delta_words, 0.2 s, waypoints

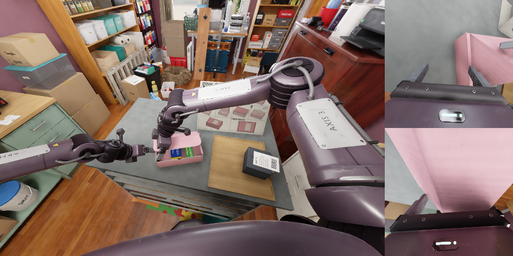R -158 505 330, -42 91 2, 17 10 -98, 110. L -243 577 337, 28 84 46, 95 -33 1, 101. Base. Head -9 49. Camera 647, 0 75 66, 100 0 0

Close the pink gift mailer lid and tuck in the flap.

R right 2 up 17 away 1 tipnear 10 tipright 3 close 2 L left 2 down 13 tipnear 1 tipleft 1 close 1 B500500500
